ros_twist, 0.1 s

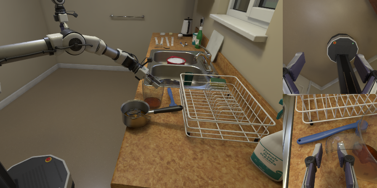R 831 -406 82, 46 -68 -57, -81 -59 4, 31. L 564 248 280, 0 0 -100, 0 -100 0, 96. Camera 242 -1002 537, 53 66 -53, 78 -62 1

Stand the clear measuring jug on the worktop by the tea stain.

right_twist: {linear: {x: -0.070, y: 0.094, z: 0.082}, angular: {x: 0.00, y: 0.00, z: 0.00}}
right_gripper: {position: 0.031}
left_twist: {linear: {x: 0.000, y: 0.000, z: 0.000}, angular: {x: 0.00, y: 0.00, z: 0.00}}
left_gripper: {position: 0.096}
